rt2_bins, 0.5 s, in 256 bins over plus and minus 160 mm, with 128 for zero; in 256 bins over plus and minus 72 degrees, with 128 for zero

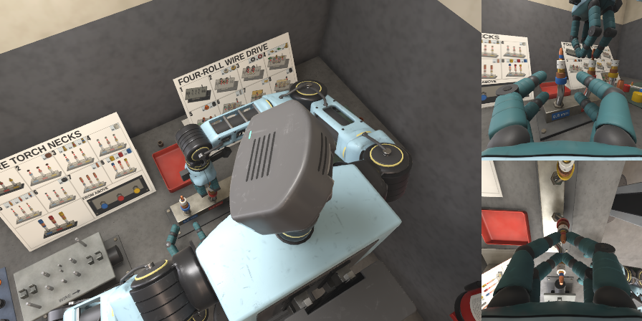R 357 54 179, 0 0 -100, -100 -4 0, 4, tips 18 -7 131, 19 13 131, -19 6 130, -19 -6 130. L 290 151 120, 90 -38 22, -39 -92 0, 42, tips 19 29 131, 19 -30 132, -19 -29 131, -19 29 131. Base. Camera -88 165 1079, 45 -23 -86, -49 -87 -2

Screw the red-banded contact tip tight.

0 133 125 128 128 128 91 255 128 128 128 128 128 128 128 128 128 128 128 128 128 128 128 128 128 128 159 128 128 128 128 128 128 128 128 128 128 128 128 128 128 128
